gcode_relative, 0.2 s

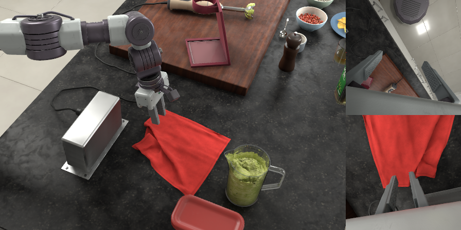R 621 -515 52, 13 -14 -98, -73 -68 0, 28. L 447 -13 317, 0 0 -100, 0 100 0, 104. Camera 325 -1323 1025, 26 62 -74, 93 -36 2

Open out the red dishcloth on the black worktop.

T1 G91 G1 X-19.7 Y-15.8 Z-7.2 A1.3 B1.1 C-2.2 S28.3
T2 G91 G1 X-0.3 Y-0.5 Z0.1
